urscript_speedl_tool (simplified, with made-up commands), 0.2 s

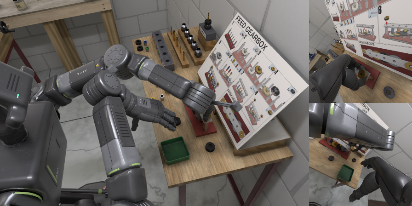R -64 571 422, 0 100 0, 99 0 14, 96, tips 15 -12 123, 21 106 124, 4 106 125, -13 107 122, -28 104 102. L 124 670 525, 0 100 0, -34 0 -94, 13, tips 15 -27 124, 15 -65 125, 6 -45 63, -10 -43 56, -22 -42 51. Base. Camera 782, -8 74 66, 99 10 0

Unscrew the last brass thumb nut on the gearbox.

right: speedl(in_tool([0.002, -0.001, 0.000, 0.00, 0.00, 0.00]), a=5)
right: rq_move(0)
right: set_thumb([0.000, 0.000, 0.000])
right: set_index([0.000, 0.000, 0.000])
right: set_middle([0.000, 0.000, 0.000])
right: set_ring([0.000, 0.000, 0.000])
right: set_little([0.000, 0.000, 0.000])
left: speedl(in_tool([-0.002, 0.000, -0.001, 0.00, 0.00, 0.02]), a=5)
left: rq_move(255)
left: set_thumb([-0.006, 0.050, 0.015])
left: set_index([-0.007, -0.050, 0.019])
left: set_middle([0.000, 0.000, 0.000])
left: set_ring([0.000, 0.000, 0.000])
left: set_little([0.000, 0.000, 0.000])
set_base([0.000, 0.000, 0.00])
